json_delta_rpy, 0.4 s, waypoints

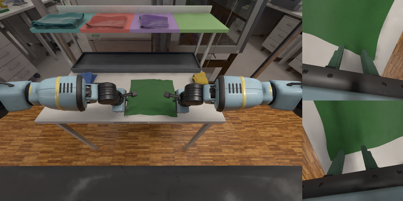R 530 -134 850, 42 14 -90, 91 0 42, 40. L 536 137 851, 42 -15 -90, -91 0 -43, 41. Base. Head 0 52. Camera 170 0 1346, 62 0 -78, 0 -100 0

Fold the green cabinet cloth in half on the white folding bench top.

{"right": {"position": {"x": -0.1, "y": 0.0, "z": -1.9}, "rotation": {"roll": 0.0, "pitch": 0.0, "yaw": 0.1}}, "left": {"position": {"x": -0.1, "y": 0.0, "z": -1.9}}, "base": {"forward": -0.1, "left": 0.0, "turn_left": 0.0}, "head": {"pan": 0.0, "tilt": -0.1}}
